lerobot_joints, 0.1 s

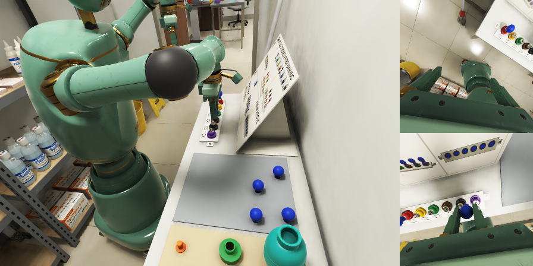R joints 120 34 -106 112 -110 95 -116, 484 -130 93, 0 -1 -100, -29 -96 1, 28. L joints 144 58 -97 130 163 -119 113, 374 226 249, 0 0 -100, 0 -100 0, 110. Torso joints 194. Camera 410 -754 489, 2 79 -61, 99 -10 -11
{"right_j1.pos": 120.4, "right_j2.pos": 34.0, "right_j3.pos": -106.2, "right_j4.pos": 111.6, "right_j5.pos": -109.9, "right_j6.pos": 94.7, "right_j7.pos": -116.5, "right_grip.pos": 25, "left_j1.pos": 144.3, "left_j2.pos": 57.7, "left_j3.pos": -97.2, "left_j4.pos": 129.7, "left_j5.pos": 163.1, "left_j6.pos": -119.5, "left_j7.pos": 113.3, "left_grip.pos": 100, "t1.pos": 194.1}

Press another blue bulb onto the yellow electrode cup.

{"right_j1.pos": 118.7, "right_j2.pos": 24.4, "right_j3.pos": -104.2, "right_j4.pos": 104.2, "right_j5.pos": -109.0, "right_j6.pos": 94.6, "right_j7.pos": -114.1, "right_grip.pos": 15, "left_j1.pos": 144.3, "left_j2.pos": 57.8, "left_j3.pos": -97.1, "left_j4.pos": 129.7, "left_j5.pos": 163.1, "left_j6.pos": -119.4, "left_j7.pos": 113.2, "left_grip.pos": 100, "t1.pos": 194.2}
